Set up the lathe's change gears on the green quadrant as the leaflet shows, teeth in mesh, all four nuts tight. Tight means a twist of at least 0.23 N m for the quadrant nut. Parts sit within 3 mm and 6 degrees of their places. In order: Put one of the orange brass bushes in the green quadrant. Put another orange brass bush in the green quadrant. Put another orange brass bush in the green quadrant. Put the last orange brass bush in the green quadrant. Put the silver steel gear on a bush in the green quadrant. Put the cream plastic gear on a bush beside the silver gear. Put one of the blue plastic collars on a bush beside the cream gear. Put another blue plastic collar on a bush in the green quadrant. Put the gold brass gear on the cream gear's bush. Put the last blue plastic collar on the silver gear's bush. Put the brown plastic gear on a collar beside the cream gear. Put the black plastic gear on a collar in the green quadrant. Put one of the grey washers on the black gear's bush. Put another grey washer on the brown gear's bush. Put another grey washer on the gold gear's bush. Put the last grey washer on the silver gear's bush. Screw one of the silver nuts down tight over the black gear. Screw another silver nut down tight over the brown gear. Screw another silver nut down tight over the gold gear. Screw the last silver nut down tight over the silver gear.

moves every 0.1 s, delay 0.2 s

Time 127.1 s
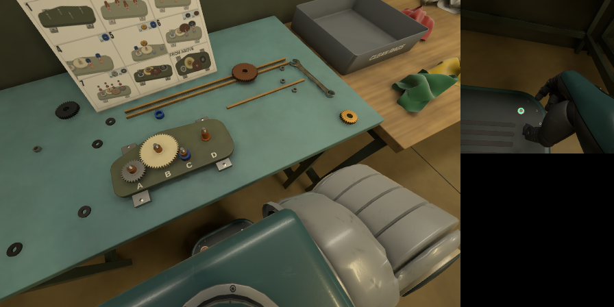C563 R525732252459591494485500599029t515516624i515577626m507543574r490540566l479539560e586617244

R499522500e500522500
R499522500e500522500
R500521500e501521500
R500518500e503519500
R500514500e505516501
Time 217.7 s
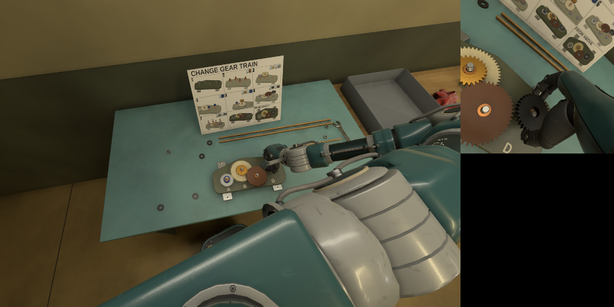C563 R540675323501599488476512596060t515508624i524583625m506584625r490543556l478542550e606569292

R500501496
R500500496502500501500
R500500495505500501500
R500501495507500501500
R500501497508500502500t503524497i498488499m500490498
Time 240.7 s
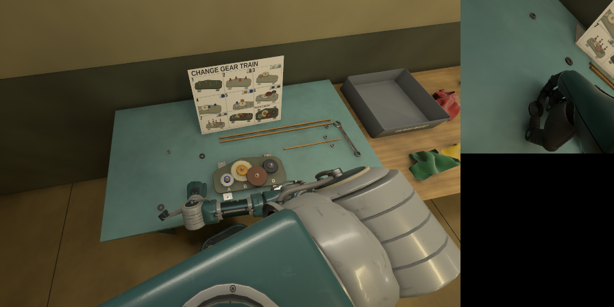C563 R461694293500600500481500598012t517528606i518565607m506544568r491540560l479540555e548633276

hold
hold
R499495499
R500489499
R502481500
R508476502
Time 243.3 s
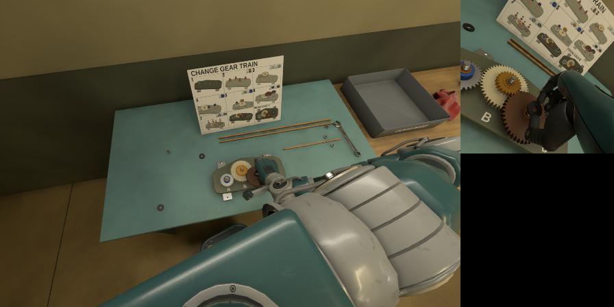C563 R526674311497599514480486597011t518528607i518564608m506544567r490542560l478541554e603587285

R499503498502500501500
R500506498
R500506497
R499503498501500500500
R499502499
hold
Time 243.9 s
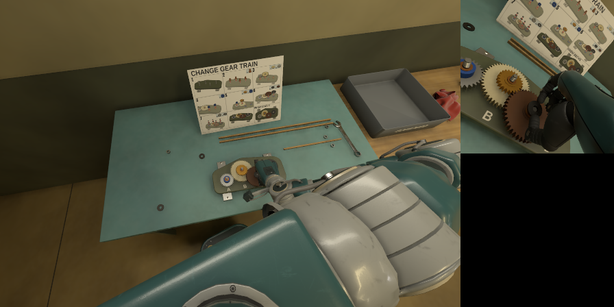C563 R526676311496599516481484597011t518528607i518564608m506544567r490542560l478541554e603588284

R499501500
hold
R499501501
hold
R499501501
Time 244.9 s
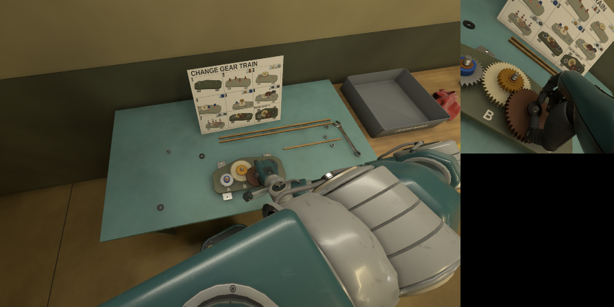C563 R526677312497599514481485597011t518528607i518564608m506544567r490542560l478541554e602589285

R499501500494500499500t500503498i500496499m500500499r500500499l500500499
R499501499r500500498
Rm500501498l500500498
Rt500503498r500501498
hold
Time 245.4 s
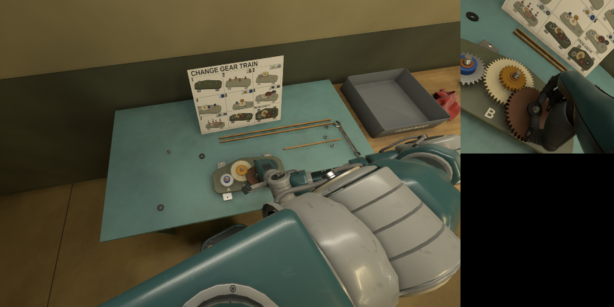C563 R526678311499600503481497598011t517528607i518564608m506544567r490542559l478541554e602587286

hold
R499502499499500499500
R499504498499500498500
R499504498
hold
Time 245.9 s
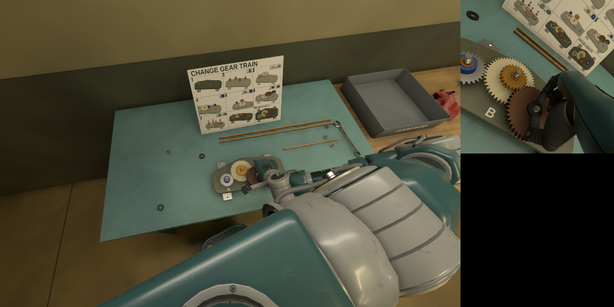C563 R526679311499600502481498598011t518528607i517564608m506545565r490542557l478541552e602587286

hold
R499500499
hold
hold
hold
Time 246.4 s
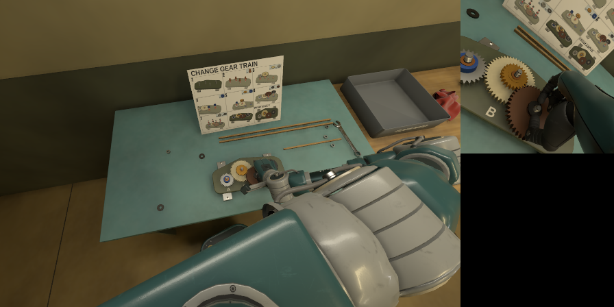C563 R526679311500600502481498598011t518528607i517564608m506545565r490542557l478541552e602588286

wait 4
Rt500502499i501497499
Rt500501500i500499500
R499501499t500499500i500501500
Rt500498500i500502500
Rt500497500i500503500
R500500499t500497500i500503500
R500500499t499495500i499505500m500499503r500500502l500500502
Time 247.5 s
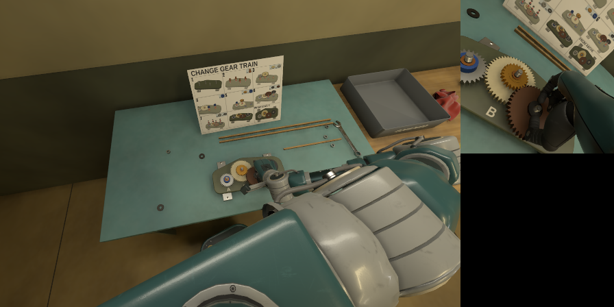C563 R526679311500600502481498598013t518527607i518565608m506545565r490542557l478541552e602588286

Rt499497500m500499505r500500504
Rm500499507l501499505
Rm500500505r500498505
Rm500500503l501499504
R499499499m500500502r500498503l500500502
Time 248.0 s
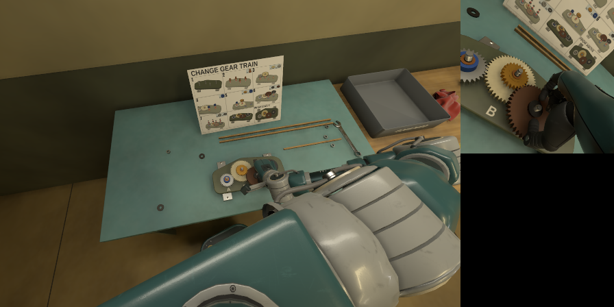C563 R526679311500600502481498598020t517522607i517571608m506544570r490542561l478540555e602588286

R499496500r500500502
R498489500l500500501
R493483503r500500501
R480482509
R466486516499500500500
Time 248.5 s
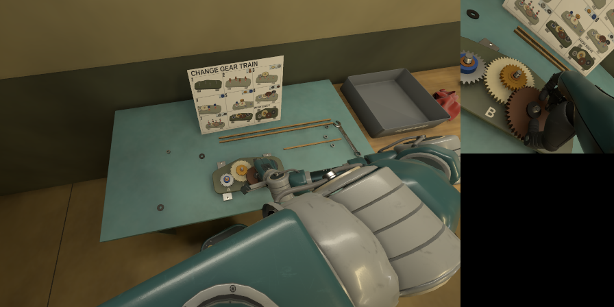C563 R526677311500600502481498598020t517522607i517571608m506543574r490540566l479540559e602587287

R456494521
R452500523
R450505523e463536513
R450508523
R450510523500500500500
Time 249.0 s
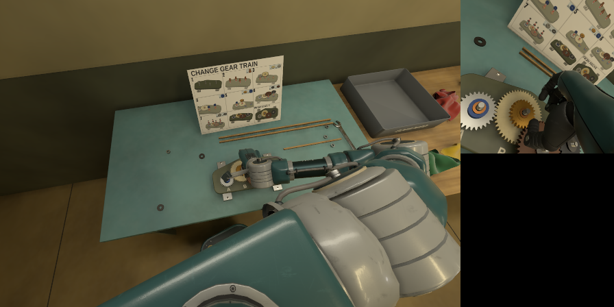C563 R509672319500600501481499598020t517522607i517571608m506543574r490540566l479539560e593599290

R450511522
R451512522500500500500
R453514521e455518512
R456517520e455514511
R460520518500500501500
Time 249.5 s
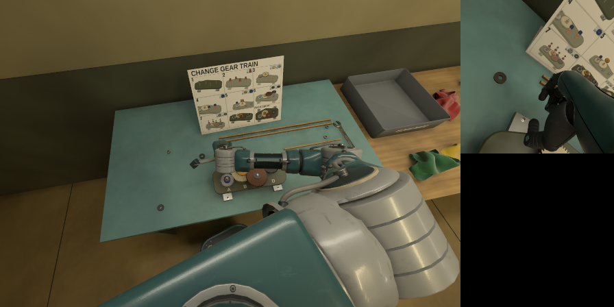C563 R483678332500600500481500598020t517522607i517571608m506543574r490540566l479539560e569615296

R473524511
R486524504
R496515500
hold
hold
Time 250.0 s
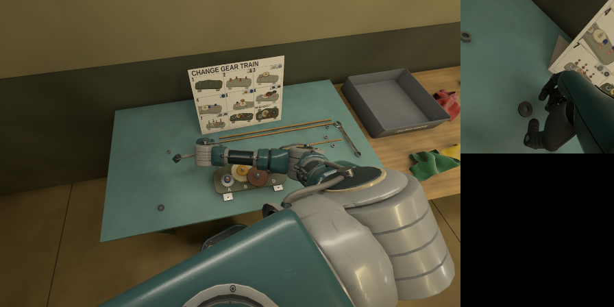C563 R467689340500600499481501598020t517522607i517571608m506543574r490540566l479539560e552621298

hold
R499501498
R497504498
R495507498501500499500
R495508499
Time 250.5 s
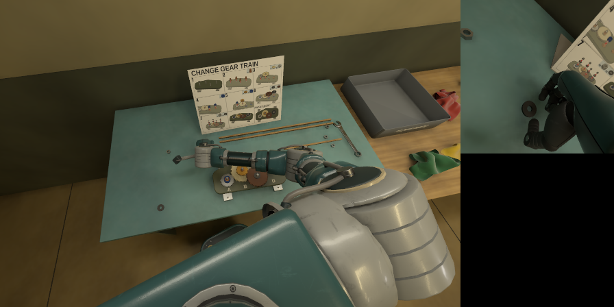C563 R466691340500600499481501598020t517522607i517571608m506543574r490540566l479539560e551621298

R496507499
R499504499
R500502498
R500501498
hold
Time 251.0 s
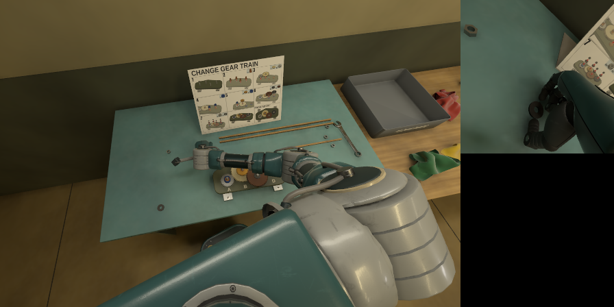C563 R465694340500600500481500598020t517522607i517571608m506543574r490540566l479539560e548623297

hold
Rt500504499i500497500
Rt501505499i501495500
hold
Ri500495500
Rt500502500i500496500
Ri500496501
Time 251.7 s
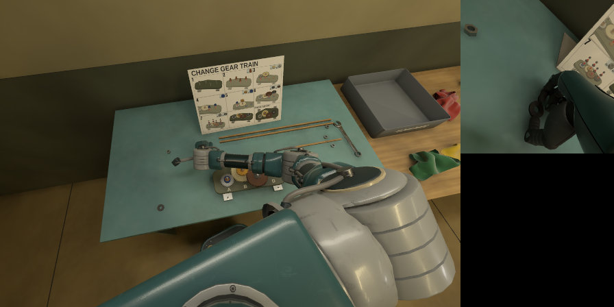C563 R465694340500600500481500598013t517527606i518567607m506543574r490540566l479539560e548623297

Rt500499500i500499500
Rt500501499i501497499m500500498r500500498l500500498
Rt500502499m500500497r500500497
Rt500504499i500496499m500500497r500500497l501500497
Ri500496499m500500497r500500497
R500498499m500500497r500500497l501501498
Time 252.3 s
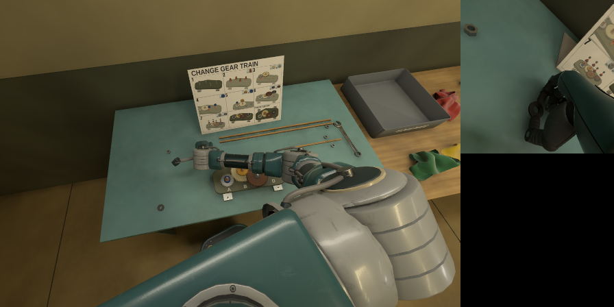C563 R465694340500600500481500598012t517527606i518565607m506544572r490540564l478539558e548623297

R500494499m500500497r500500497l500500498
R501487498
R504478497t500502499i501495498m500500497r500501498l500500498
R512473494501500500500
R525473487502500500500
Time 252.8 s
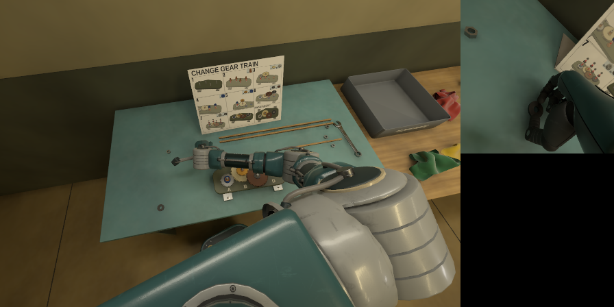C563 R465691339500600500481500598011t518528606i517565608m506544568r490540560l479540555e549622297

R537477480503500501500m500501499r499501499l500501499e543488495
R544482475504500501500e548485491
R546485474505500501500e548483488
R547487474505500500500e548480486
R548488475505500500500e547475486
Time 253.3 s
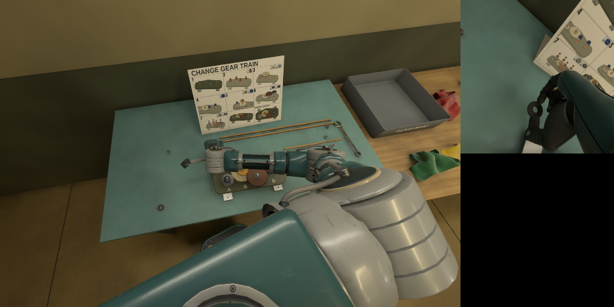C563 R479679332499600505481495598011t518528607i518564608m506544565r490541558l478541553e566617295

R548490476504500501500e545471486
R544493477503500501500e540470488
R535498482502500500500
R524503487
R511503493
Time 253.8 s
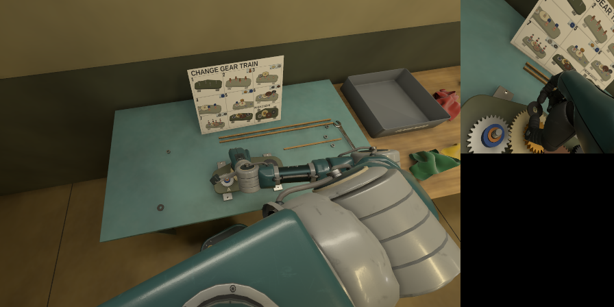C563 R504673321497599513481487597011t518528607i518564608m506545565r490542558l478541553e589604288

R503501497
hold
hold
R500501500
R501503499
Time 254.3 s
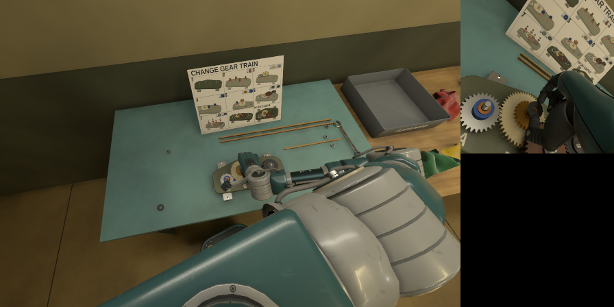C563 R510674317498599513481487597011t518528607i518564608m506545565r490542558l478541553e594600287

R501504499499500501500
R500504499
R500503499
R499502499
R500502499
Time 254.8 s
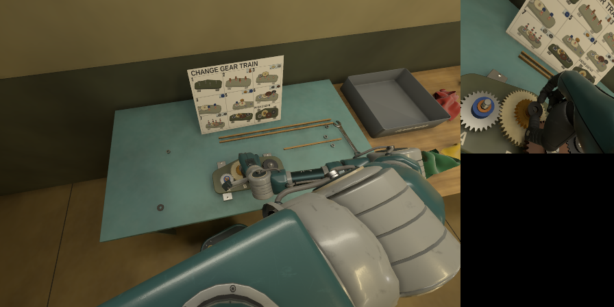C563 R511676318497599512481487597011t518528607i518564608m506545565r490542558l478541553e594600286

hold
R499501499
R499501500
hold
R499500501
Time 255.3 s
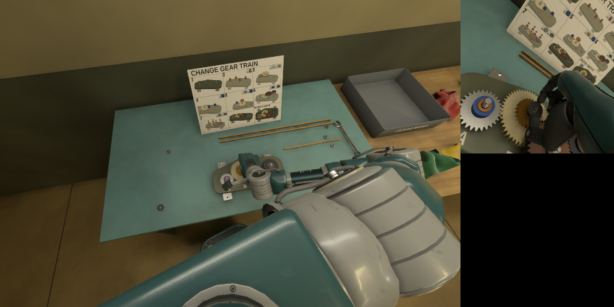C563 R511677318497599512481488597011t518528607i518564608m506545565r490542558l478541553e594600286

R499501501499500500500
R499501502496500499500
R499501502493500499500
R499501501491500498500
R499501500491500498500
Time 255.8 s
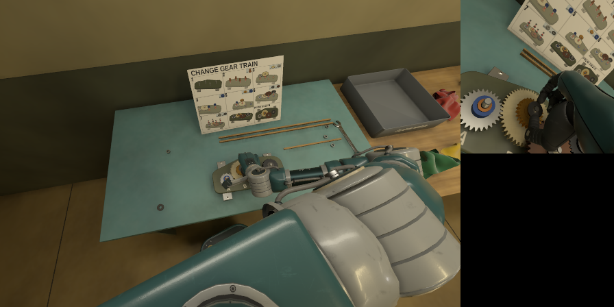C563 R511677318498600508481492598011t518528607i518564608m506545565r490542558l478541553e594600287

hold
R499500498
hold
hold
hold
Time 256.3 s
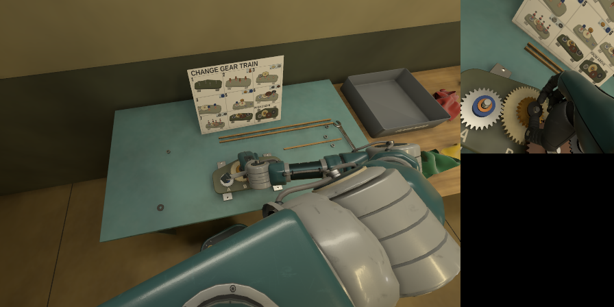C563 R511678318500600499481501598011t518528607i518564608m506545565r490542558l478541553e593599289

R499502498499500500500
R499503498
R499502498
hold
hold
Rt499501499i500498499
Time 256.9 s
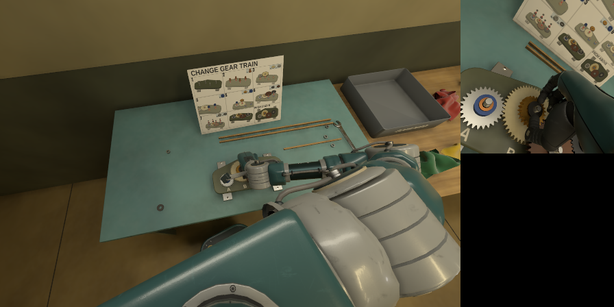C563 R510679318499600498481502598011t518528607i518564608m506545565r490542558l478541553e593600289

Rt500499500i500499500
Ri500501500
Rt500498500i500502500
Rt500497500i500503500
Rt500497500i500504500
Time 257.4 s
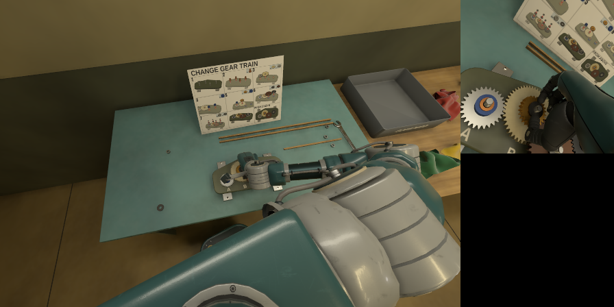C563 R510679317499600498481502598012t518527607i517565608m506545565r490542558l478541553e593600289

Rt499496500i499505500m500499504r500500503l500498502
Rm500500506r500500504l501498503
Rm500500506r500500504l501498503
Rm500500505r500501503l500500502
Rr500500502l500500502
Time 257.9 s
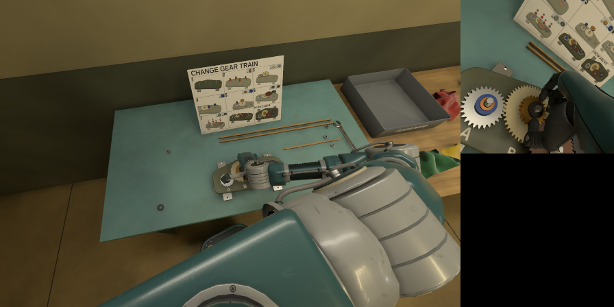C563 R510679317499600498481502598020t517522607i517571608m506544569r490541561l478539555e593600289

R499499499m500500502r500500502
R498494499m500500501l501500502
R496486498r500499501
R487482494500499501500r500499501
R471484488500497501500r500499501l500500501
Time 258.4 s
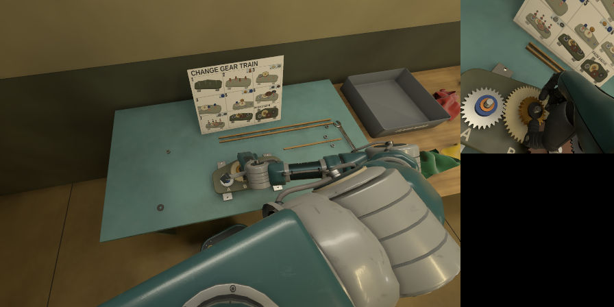C563 R510677317500600498481502598021t517522607i517572608m506544574r490542564l479539558e593599289

R458489482500494500500
R451495478500492500500e468530502
R449499477501490500500e465529503
R450503477501488500500
R450505477501486500500
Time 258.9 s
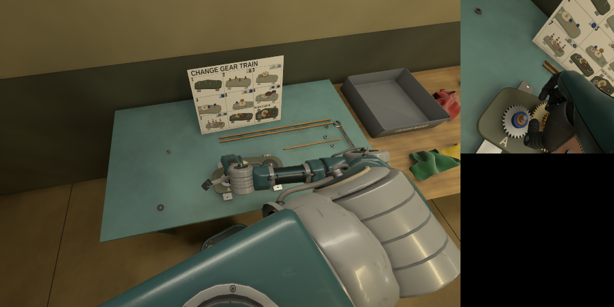C563 R492672310499600498472502596021t517522607i517572608m506544574r490540566l479539559e584609290

R450505478500485500500
R449506477500485500500e461518503
R449508477501486500500e460515503
R450510477501486500500e459514501
R450510477500485501500e460512499
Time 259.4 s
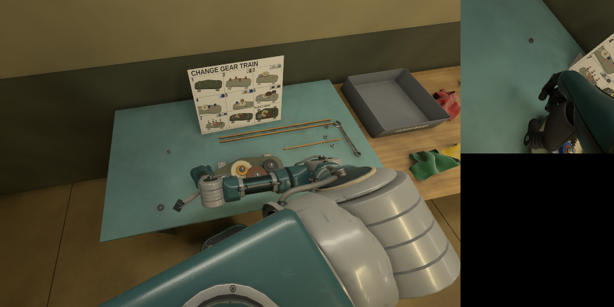C563 R466674299500600498449501586021t517522607i517572608m506544574r490540566l479539559e564622290

R450509477500486501500e459510499
R451509477501487501500e458508498
R452511478501488500500e457506496
R453515479500490500500e458505493
R461519483500493501500e465504491
